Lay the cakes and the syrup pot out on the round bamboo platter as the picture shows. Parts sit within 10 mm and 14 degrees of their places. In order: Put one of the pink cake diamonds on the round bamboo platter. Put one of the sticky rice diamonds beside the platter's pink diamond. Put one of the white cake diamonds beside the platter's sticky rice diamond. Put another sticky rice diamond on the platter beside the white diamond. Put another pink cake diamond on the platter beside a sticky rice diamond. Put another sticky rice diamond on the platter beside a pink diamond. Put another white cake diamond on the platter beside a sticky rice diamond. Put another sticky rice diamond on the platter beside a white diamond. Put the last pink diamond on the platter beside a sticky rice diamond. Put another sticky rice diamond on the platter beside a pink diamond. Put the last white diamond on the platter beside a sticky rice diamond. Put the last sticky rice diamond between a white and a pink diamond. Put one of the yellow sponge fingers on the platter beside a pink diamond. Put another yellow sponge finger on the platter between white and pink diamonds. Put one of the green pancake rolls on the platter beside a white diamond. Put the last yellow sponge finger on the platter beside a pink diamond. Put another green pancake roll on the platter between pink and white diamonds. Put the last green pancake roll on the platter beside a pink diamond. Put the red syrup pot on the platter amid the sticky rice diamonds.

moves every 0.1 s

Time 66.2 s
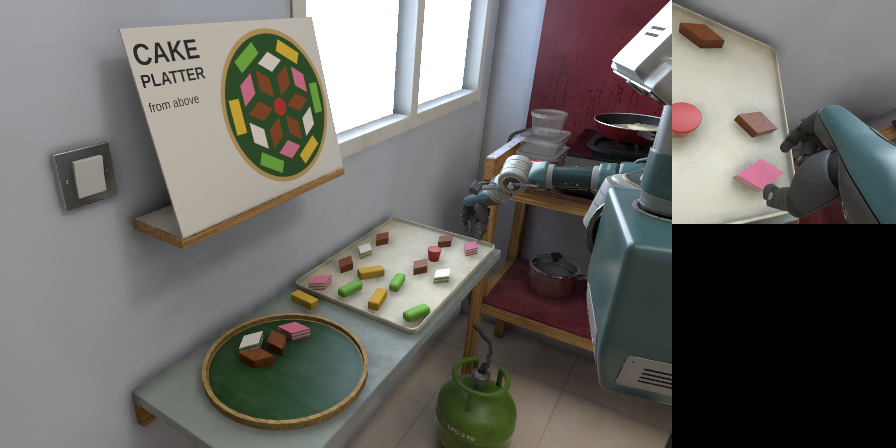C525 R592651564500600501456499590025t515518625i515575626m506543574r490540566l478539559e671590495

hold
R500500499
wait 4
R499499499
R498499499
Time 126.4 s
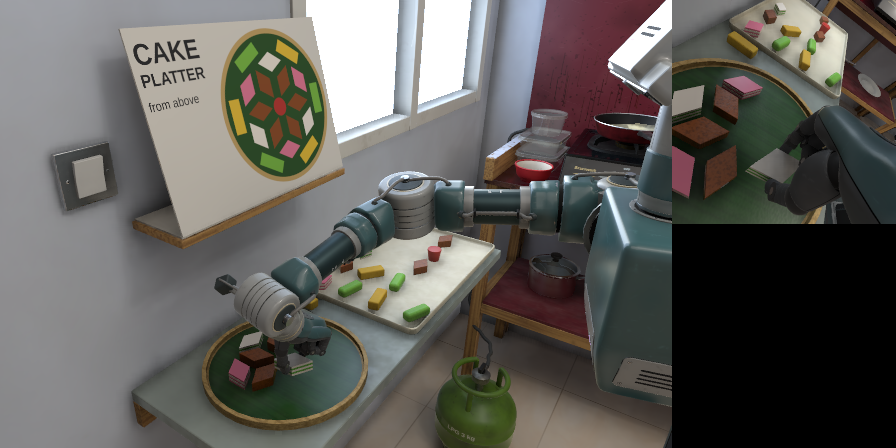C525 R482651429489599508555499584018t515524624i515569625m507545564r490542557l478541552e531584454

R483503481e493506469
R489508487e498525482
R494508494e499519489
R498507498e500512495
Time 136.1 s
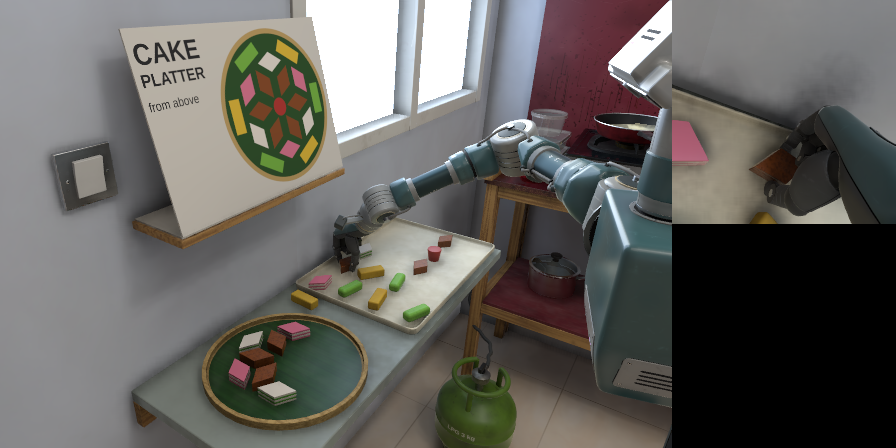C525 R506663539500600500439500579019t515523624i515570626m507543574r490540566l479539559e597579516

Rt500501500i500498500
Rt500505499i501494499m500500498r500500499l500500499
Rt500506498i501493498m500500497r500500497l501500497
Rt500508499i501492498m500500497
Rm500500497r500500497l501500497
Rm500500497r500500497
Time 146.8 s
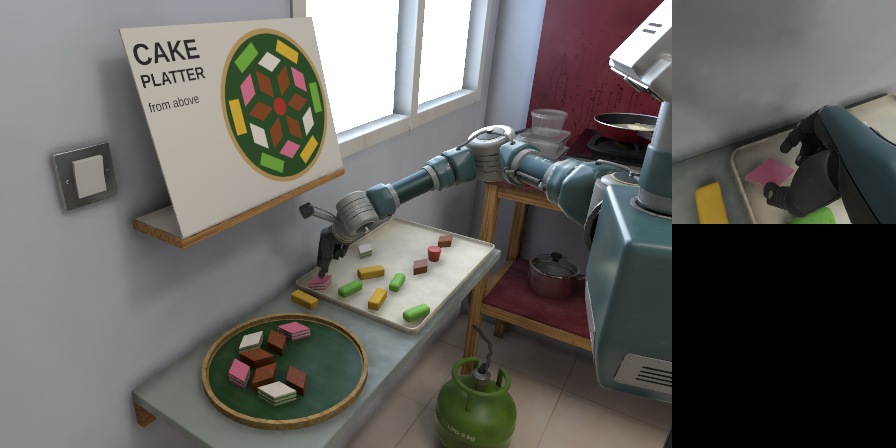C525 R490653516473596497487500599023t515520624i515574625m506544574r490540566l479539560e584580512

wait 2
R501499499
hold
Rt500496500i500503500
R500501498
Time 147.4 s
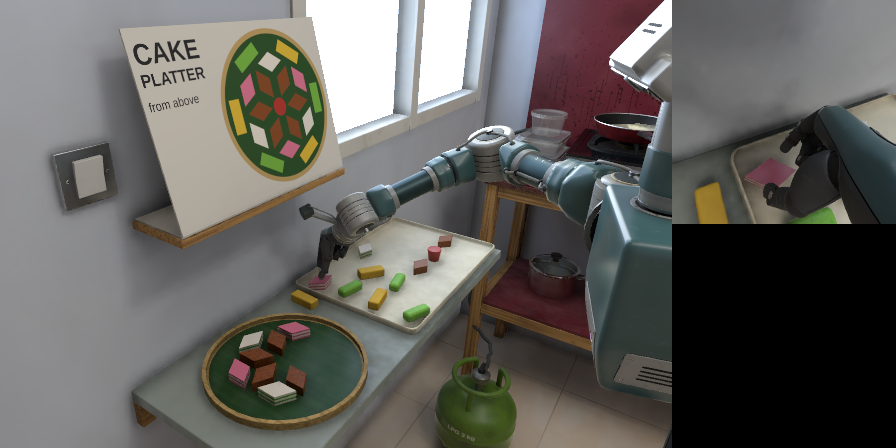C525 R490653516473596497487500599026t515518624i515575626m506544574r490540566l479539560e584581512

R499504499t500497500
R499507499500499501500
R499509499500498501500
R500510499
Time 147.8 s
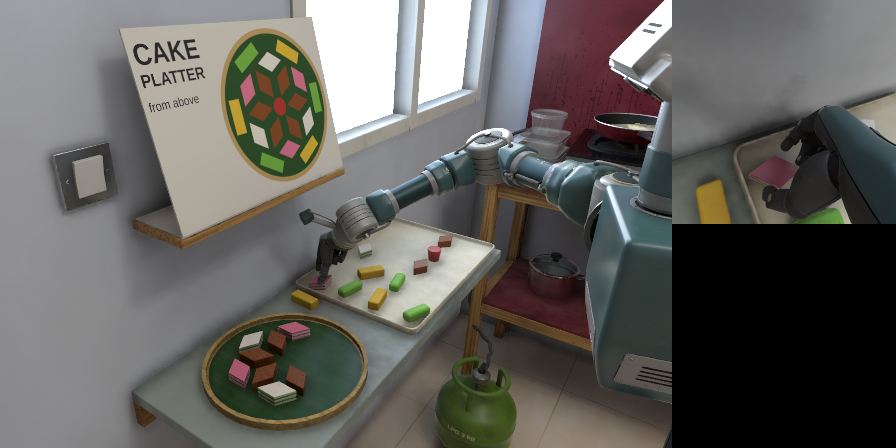C525 R490657516473596496486500599028t515517624i515577625m506544574r490540566l479539560e583582512

R500511499500499500500
R501511499
R501508499
R501505499
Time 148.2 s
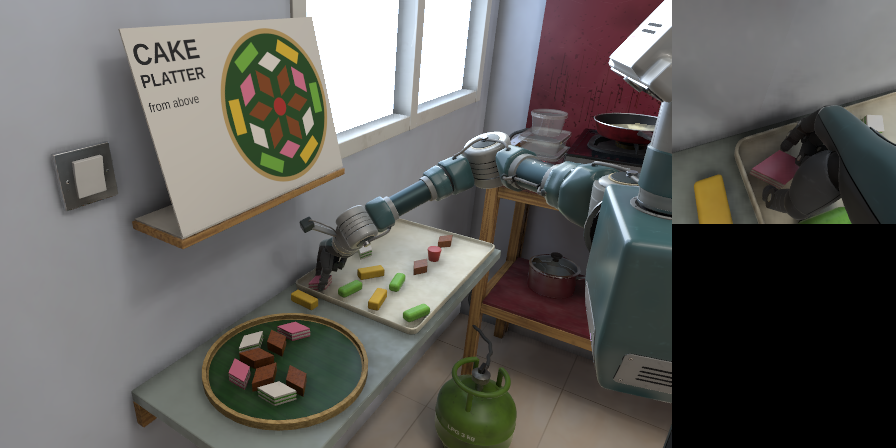C525 R490661516473596496485500599028t515517624i515577625m506544574r490540566l479539560e582584512

R501503499
hold
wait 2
Rt500506500i500495500
hold
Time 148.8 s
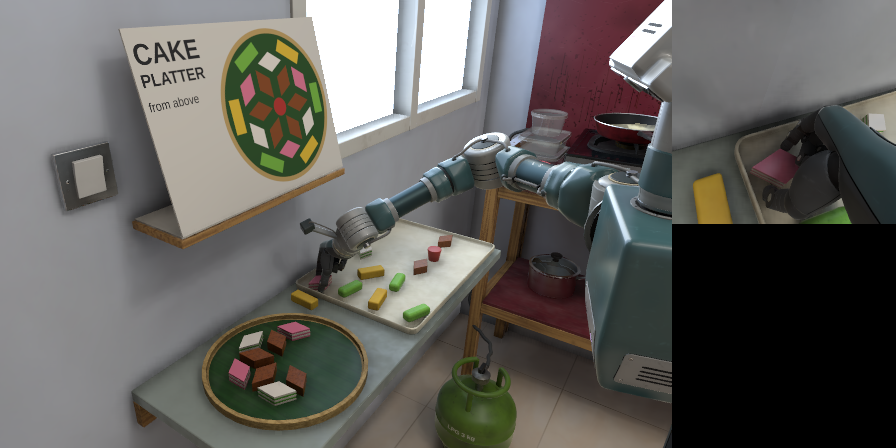C525 R490662516473596496485500599027t515518624i515576626m506544574r490540566l479539560e582584512

Ri500495500
Rt500504500i500495500
Rt500501500i500498500
Rt500504499i500495499m500500499r500500499l500500499
Rt500506498i500493498m500500497r500500497l500500497
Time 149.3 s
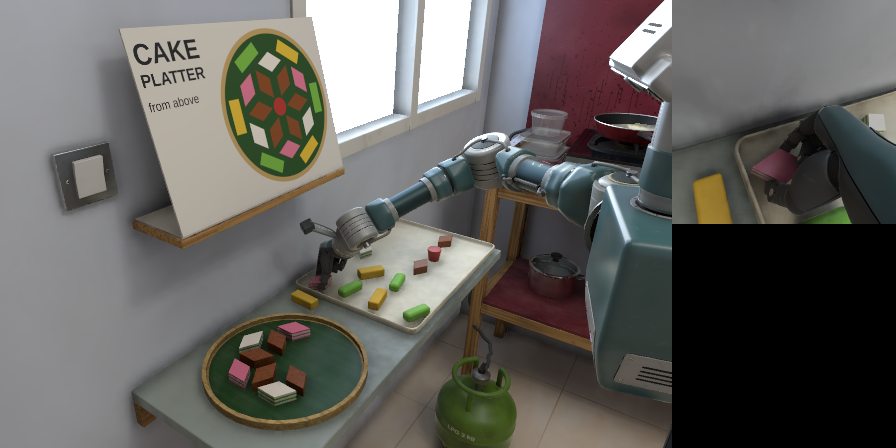C525 R490662516473596496485500599019t515523624i515570626m506544574r490540566l479539560e582584512

Rt500506499l501500497
Rt501507499i501493499m500500497r500500497
Rm500500497r500500497l501501497
Rm500500497
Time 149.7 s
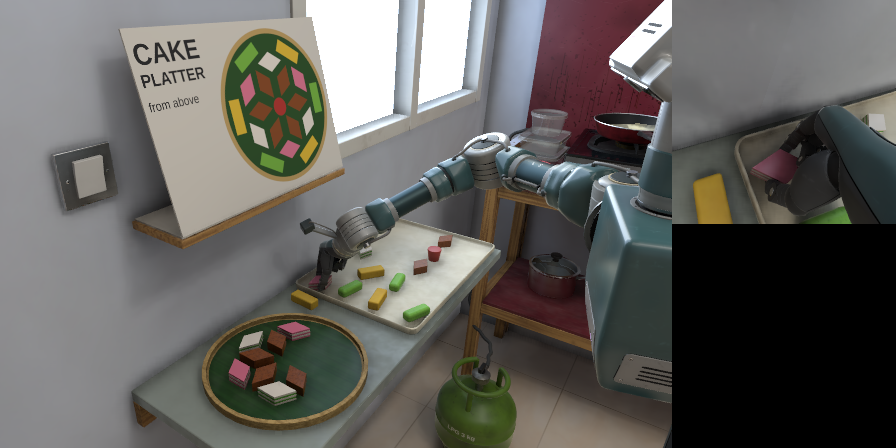C525 R490662516473596496485500599018t515524624i515569625m506544571r490540563l479539557e582584512

Rt500507499m500500497r500500497l500500498
Rm500500497r500501497l500501498
R501497499
R501495498m500500497l500501499
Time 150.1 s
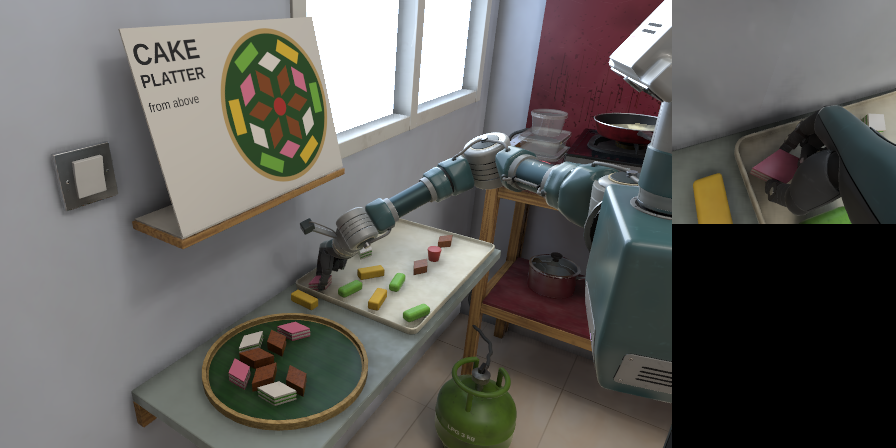C525 R490662516473596496485500599018t515524624i515569625m506544566r490541559l479540553e582584512

R501489498
R501483499m500501499r500501499l500501499
R501481498
R502484494
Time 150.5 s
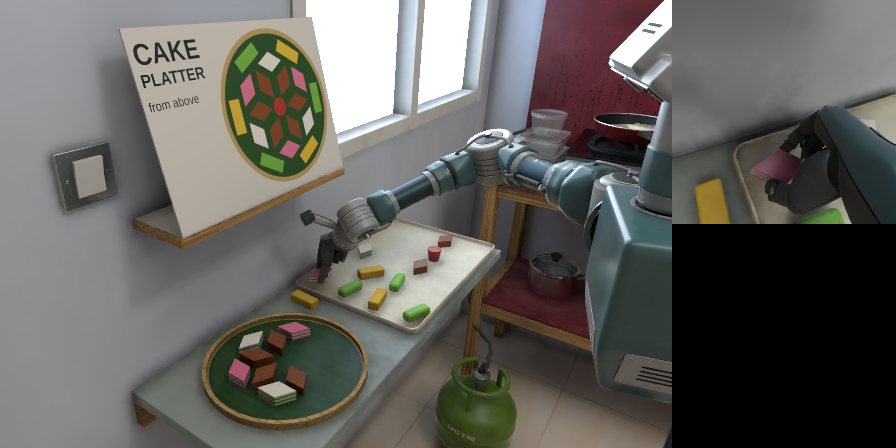C525 R490656516473596496485500599018t515524624i515569625m506545565r490542558l479542552e584582512

R501488486500499500500
R500489478
R500491469500498500500
R501494461500497500500
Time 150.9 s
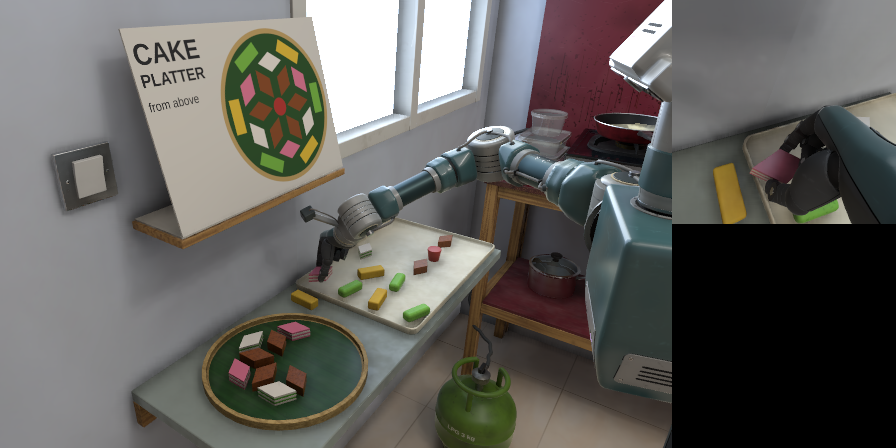C525 R490651507472596495483500599018t515524624i515569625m506545565r490542558l479542552e583581512

R503497455501495500500
R504499451500494500500e487498495
R503500448500494500500
R502499447500493500500
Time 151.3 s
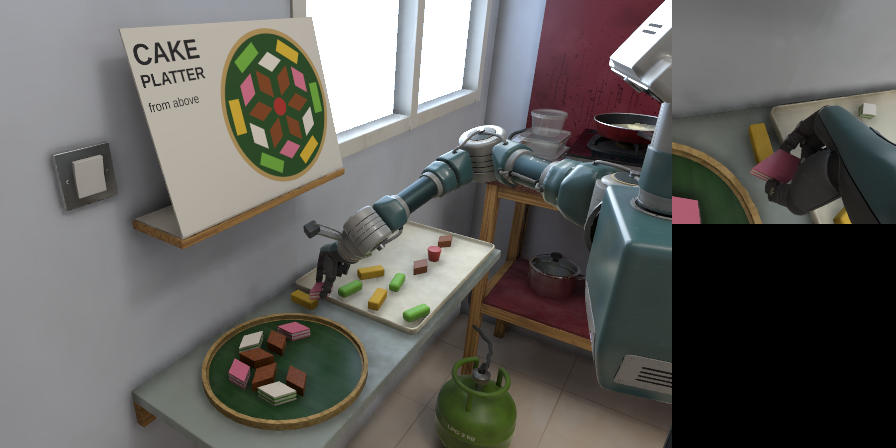C525 R492651490473596494477500597018t515524624i515569625m506545565r490542558l479542552e577580510

R502499446500493499500
R504499447500493499500
R505500448500493500500
R504500449500493500500
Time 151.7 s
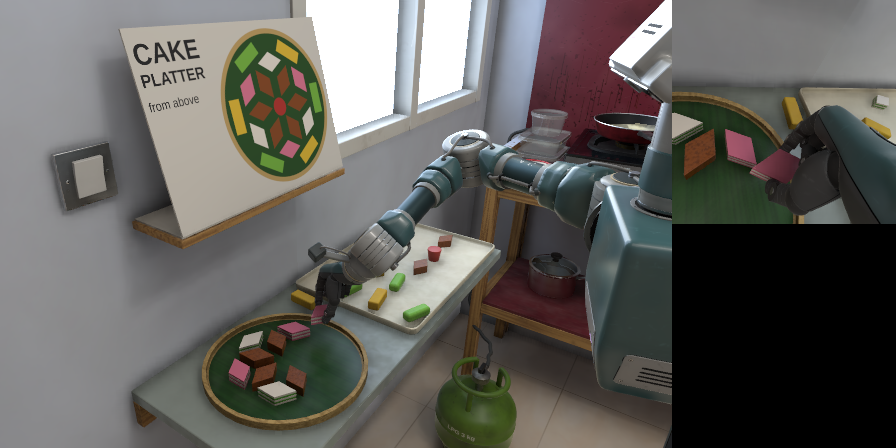C525 R494651464474596491466499594018t515524624i515569625m506545565r490542558l479542552e568581504

R502498449500494500500
R502496449500495500500e472501479
R504497452500496500500e473500478
R505501458500497500500
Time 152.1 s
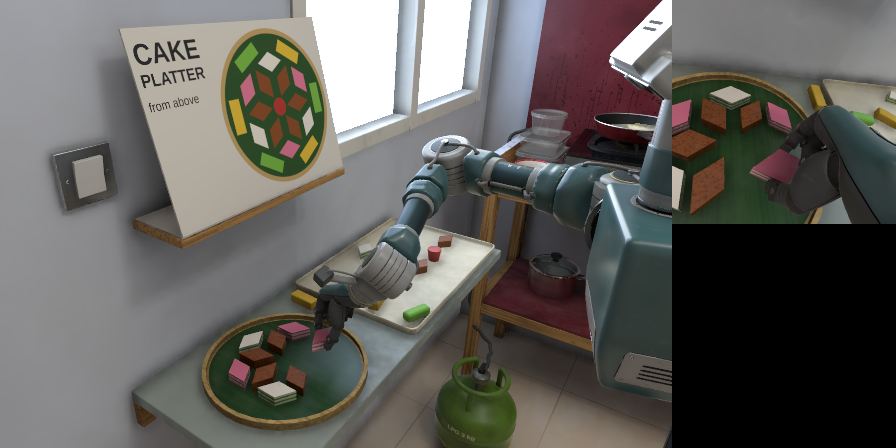C525 R495650443474596489458499591018t515524624i515569625m506545565r490542558l479542552e556582495

R504505466
R502507475499499500500
R501508484
R501508492
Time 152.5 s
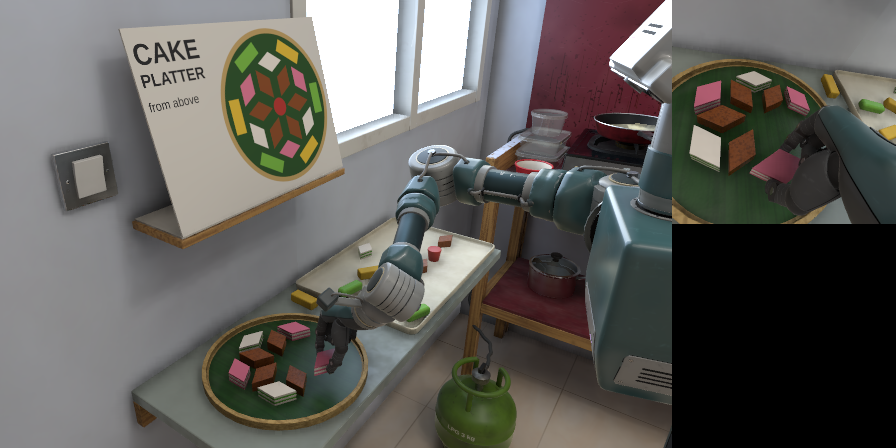C525 R496653432475596488457500590018t515524624i515569625m506545565r490542558l479542552e549585488

R501506496
hold
hold
hold
R499501500
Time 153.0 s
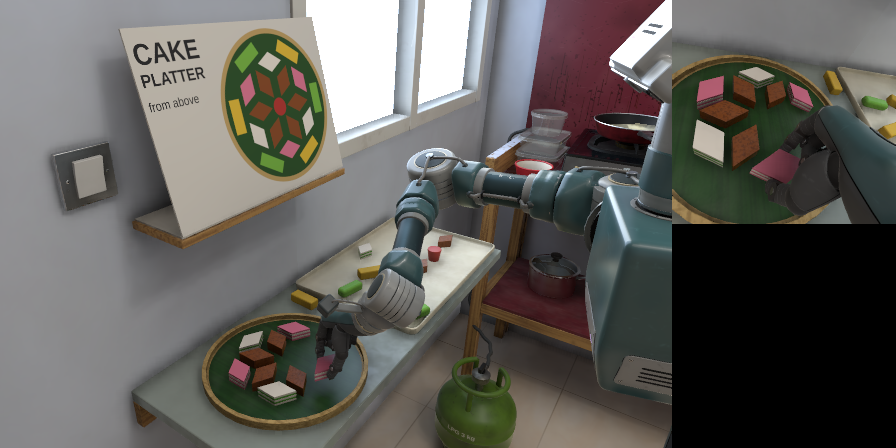C525 R497654431475596488457500590018t515524624i515569625m506545565r490542558l479542552e549586488

R498503500t502506499
R499505500
R499507499501500499500
R500509499
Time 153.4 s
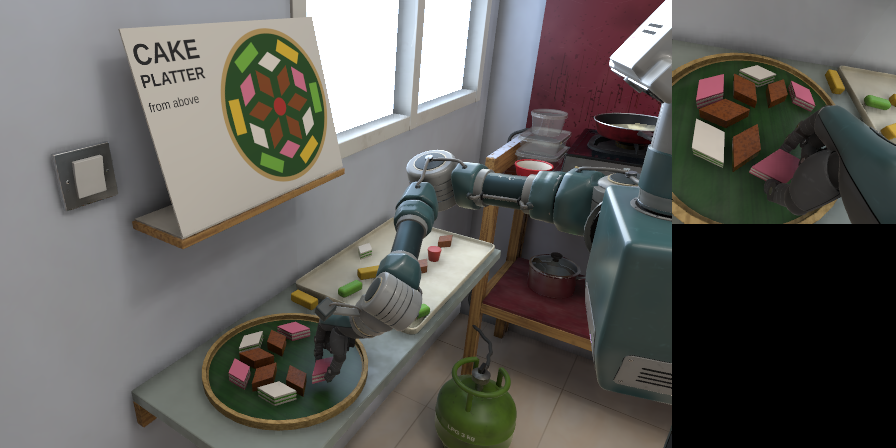C525 R496657431475596488457500590018t516524624i515569625m506545565r490542558l479542552e549587487

R501511499
R501510499
R500508499
R500505499
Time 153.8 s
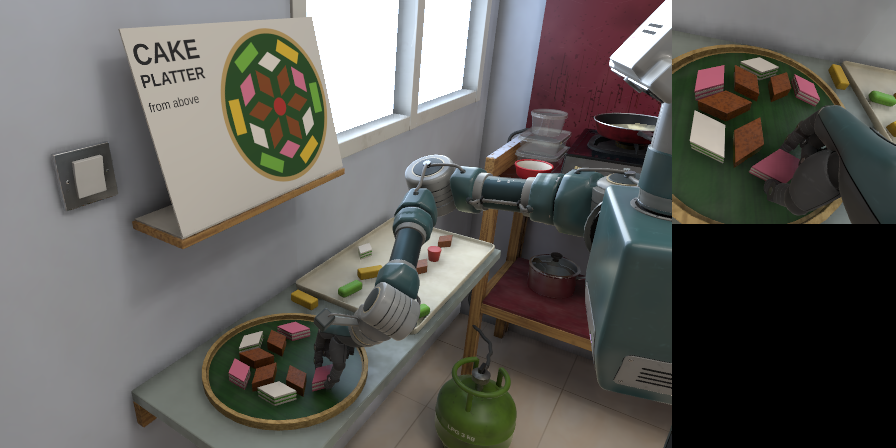C525 R496661431476596489457500590018t516524624i515569625m506545565r490542558l479542552e548590486

R500503499t499507499
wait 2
Rt500505499i500495499
Rt500502500i500498500
Rt500499500i500501500
Rt500499500i500501500
Rt500498500i500502500
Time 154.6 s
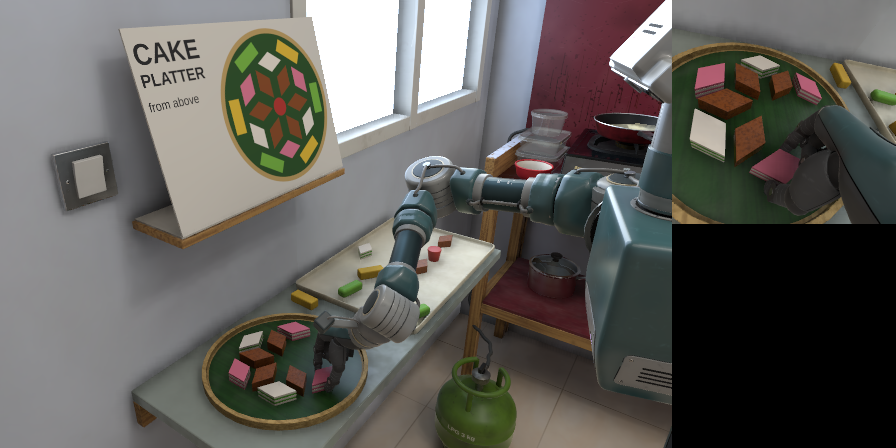C525 R496662431476596489457500590021t516522625i515572626m506545565r490542558l479542552e548590486

Rt500497500i500502500
Rt500496500i500504500
R501500499t500497500m500499503r500500502l500499502
Rm500499505r500499504l500498503
Rm500500506l500499502
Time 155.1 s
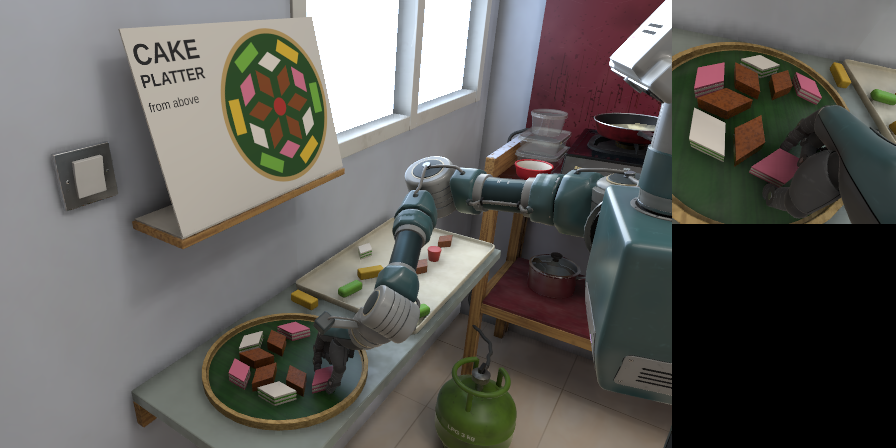C525 R496662432476596489457500590026t515518624i515575626m506544569r490541560l478540554e548590486

Rm500500506l501498503
Rr500500502l501498503
Rr500500502
Rm500500501r500500502l500500502
Rr500500502
Rm500500501r500500502
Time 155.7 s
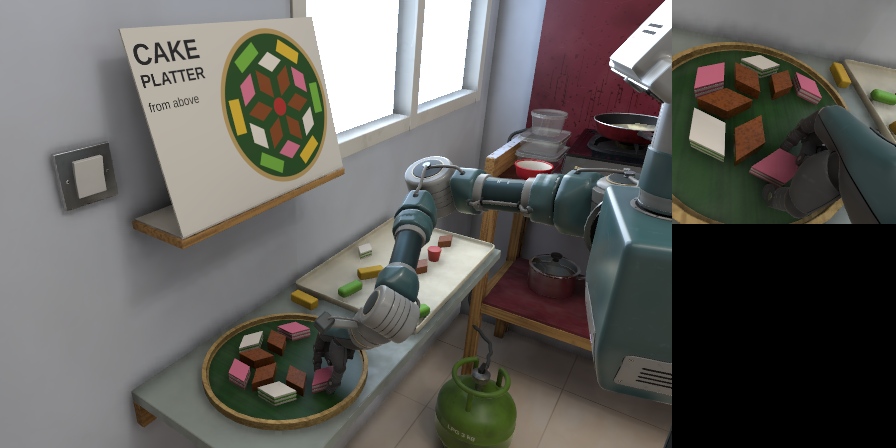C525 R496662432476596489457500590026t515518624i515575626m506544574r490541564l479538558e548590486

Rl500500501
R500499498r500499501
R500498498l500501501
R501497498
R501496498
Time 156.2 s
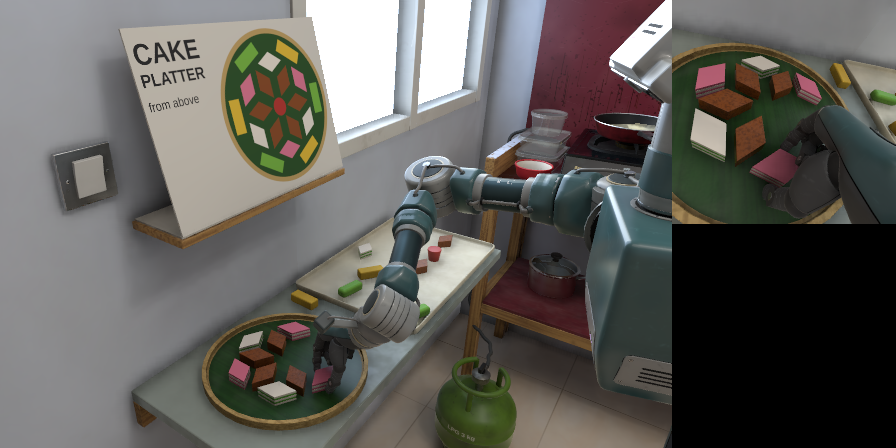C525 R496662431476596489457500590026t515518624i515575626m506544574r490540566l479539559e548590486

R501493498
R501487499
R502481501
R504480504
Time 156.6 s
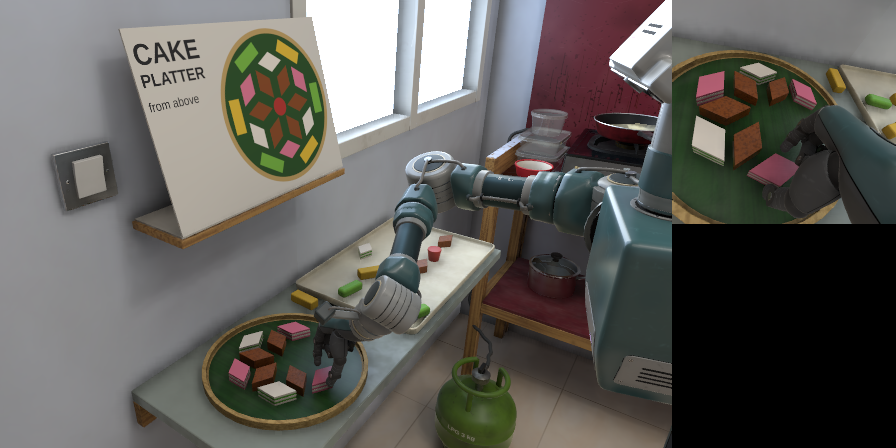C525 R496656431476596489457500590026t515518624i515575626m506544574r490540566l479539559e549587487

R507483509
R510487516
R513490522
R517493529500501499500
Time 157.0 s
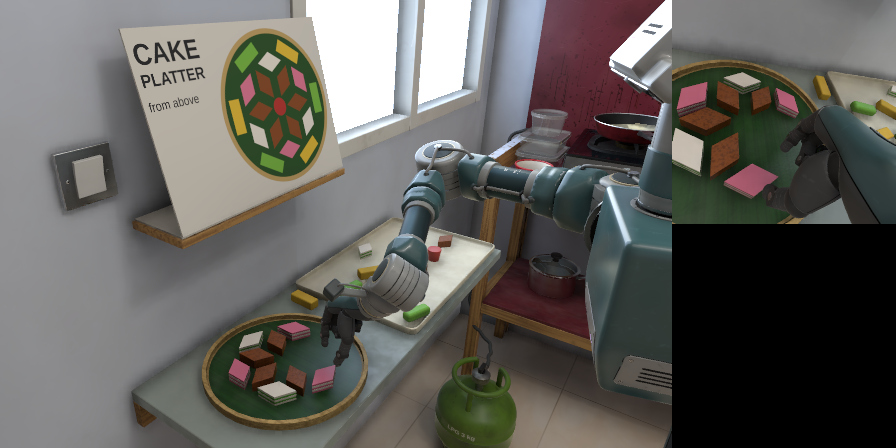C525 R500650438476596489457500590026t515518624i515575626m506544574r490540566l479539559e554583494

R521495534
R524498538501501499500
R525499540501502499500
R526498543501502498500
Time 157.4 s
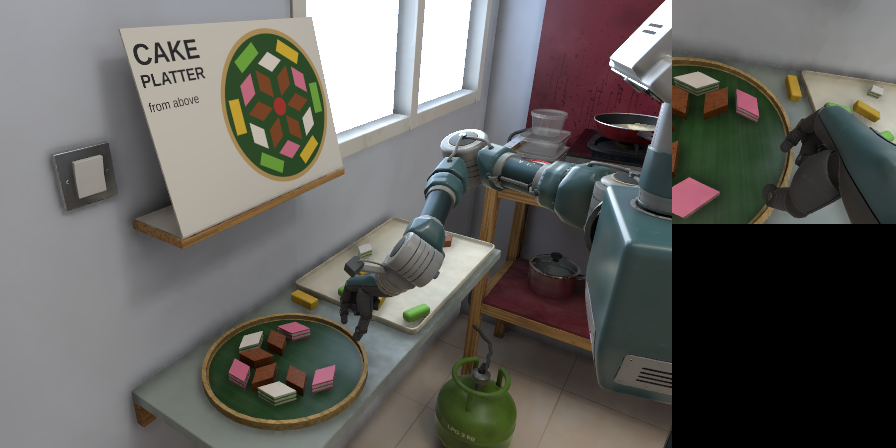C525 R508649453477597490458500591026t515518624i515575626m506544574r490540566l479539559e570581506

R526497544501502498500
R525499545501502498500
R524501545501502498500
R526501544501503498500e554497513
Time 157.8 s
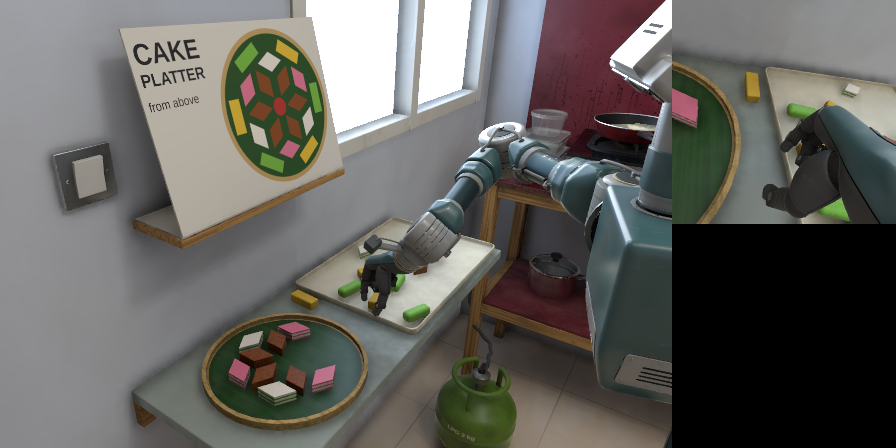C525 R519649475479597491461500592026t515518624i515575626m506544574r490540566l479539559e593579515

R528499542e555498508
R527499542501502499500e556500504
R526500543501503498500e554502501
R526500545501503498500
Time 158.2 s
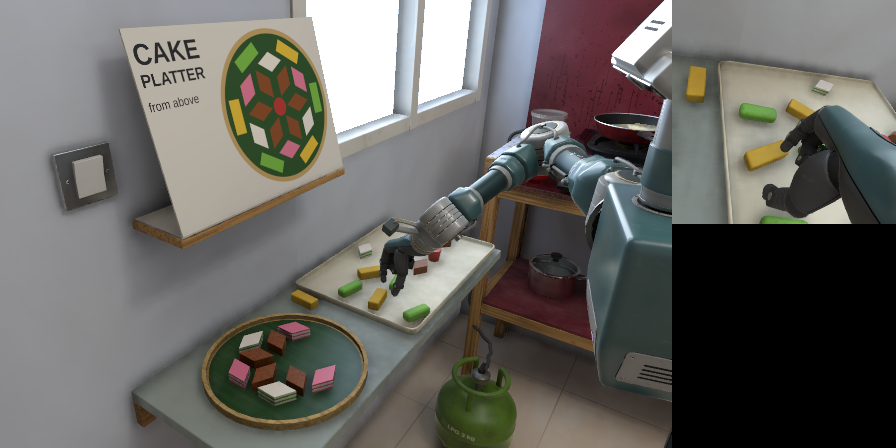C525 R529649492481598493464500593026t515518624i515575626m506544574r490540566l479539559e616579518

R527499546501503498500
R526498545501503498500
R525498543
R524499542501502498500
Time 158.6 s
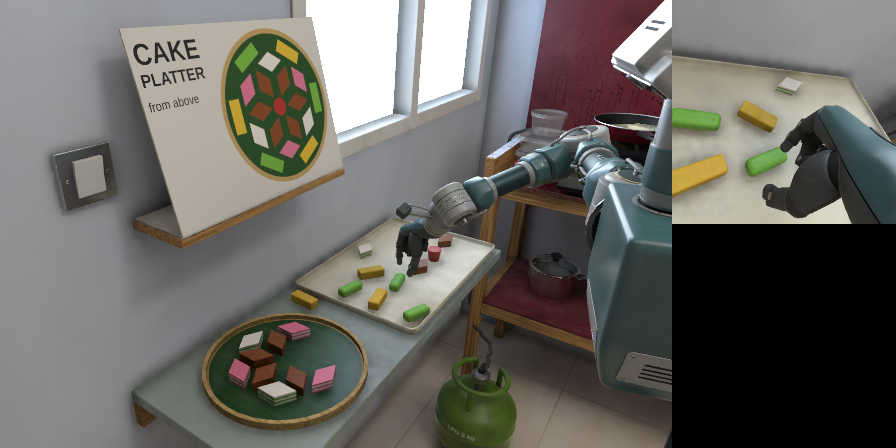C525 R541649515484598494468500595026t515518624i515575626m506544574r490540566l479539559e636580515

R524499542501503498500e530506490
R525499541501503498500e529508488
R528498541501503499500
R527498542501502499500
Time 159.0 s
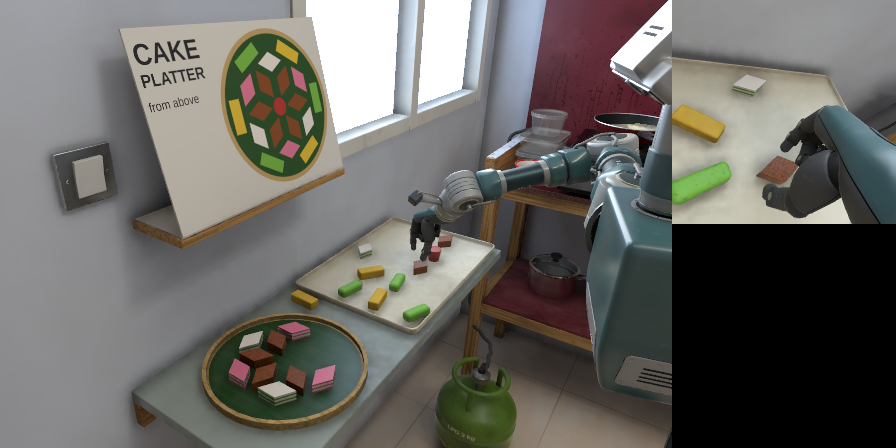C525 R550649531486599496471500596026t515518624i515575626m506544574r490540566l479539559e648583511

R526499543501502498500
R525500543
R525500543501502499500e510503494
R524500541501502499500e506504496
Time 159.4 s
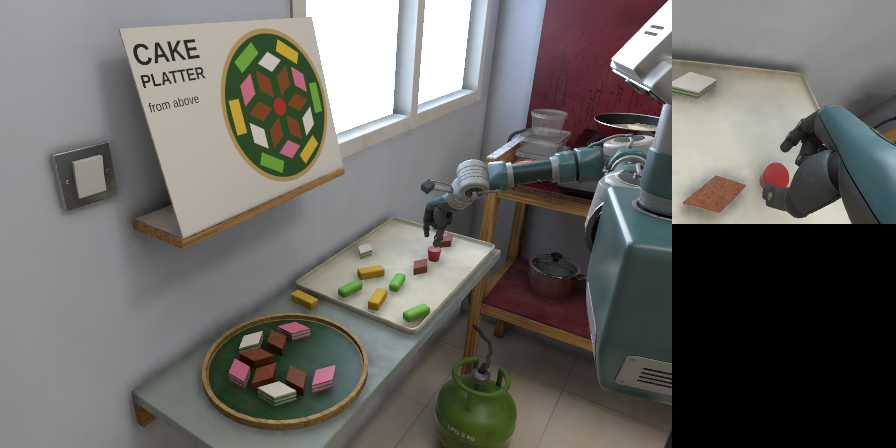C525 R563649553489599497474500597026t515518624i515575626m506544574r490540566l479539559e654583508

R523500538501502499500e503502498
R522501534e502500499
R520502529e500500500
R516504523e500500500
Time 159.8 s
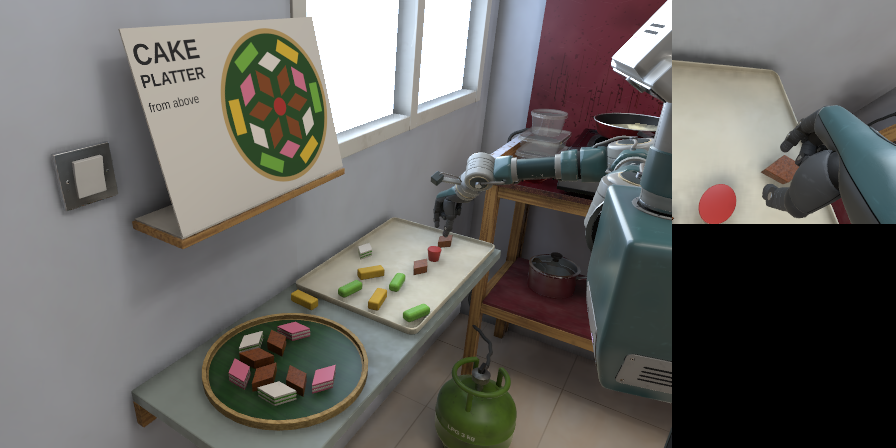C525 R572650569490599497476500597026t515518624i515575626m506544574r490540566l479539559e655583507

R512506517
R507507510
R503506504
hold
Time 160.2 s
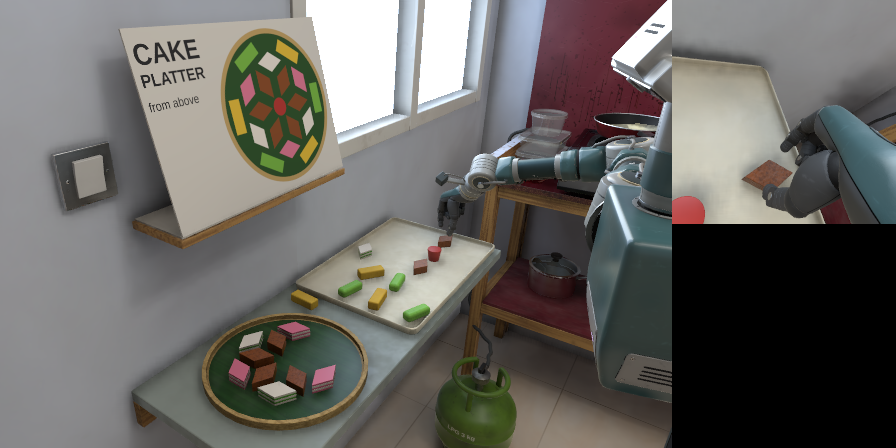C525 R575653574489599497476500597026t515518624i515575626m506544574r490540566l479539559e655583507

hold
hold
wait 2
R499499499
hold
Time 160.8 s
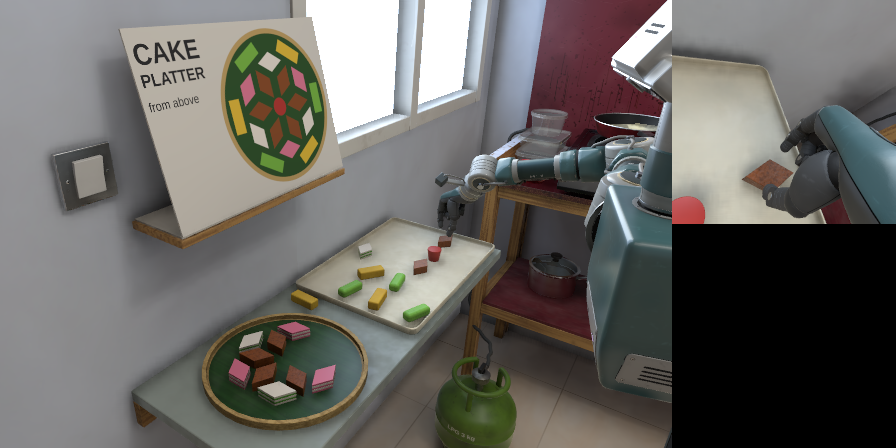C525 R575653574489599498476500597026t515518624i515575626m506544574r490540566l479539559e654583508

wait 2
R501500498t500497500i500503500
R502502498
R503505498
R504508498
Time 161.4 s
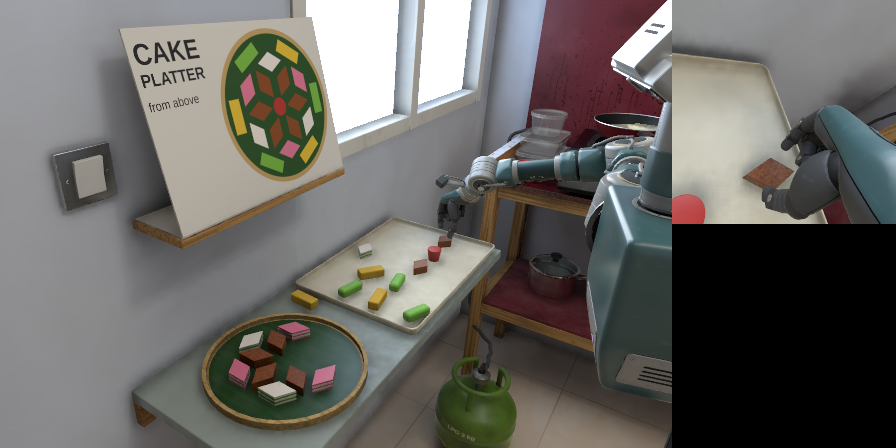C525 R575654574489599497476500597030t515516624i515578626m506544574r490540566l479539559e654583507

R503511499500501499500
R502512499
R500512498
R500510498
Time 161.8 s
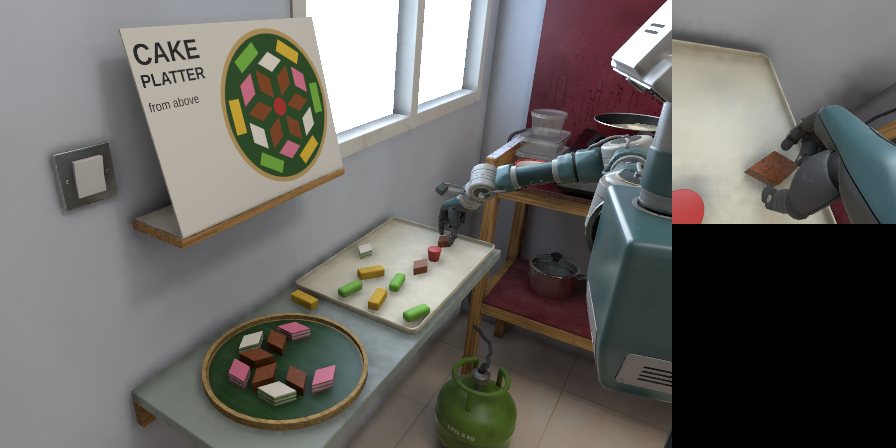C525 R576660574490599497477500597030t515516624i515578626m506544574r490540566l479539559e653583508

R500507498
R500504499
hold
hold
